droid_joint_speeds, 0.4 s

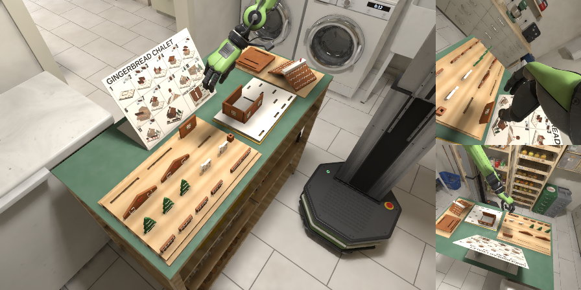R joints -54 118 83 -10 110, 524 -571 268, 8 -29 -95, 99 -4 10, 40, tips 15 19 124, 24 74 125, 7 74 125, -10 41 65. Torso joints 897. Base. Camera 1063 -122 836, -48 -40 -78, -63 78 -1

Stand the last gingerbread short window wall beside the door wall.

[-0.02, 0.02, -0.01, 0.01, 0.02, 0.58, 0.000, 0.000, 0.000, 0.000, 0.000, 0.000, 0.000, 0.000, 0.000, 0.000, 0.000, 0.000, 0.000, 0.221, 0.000, 0.004]
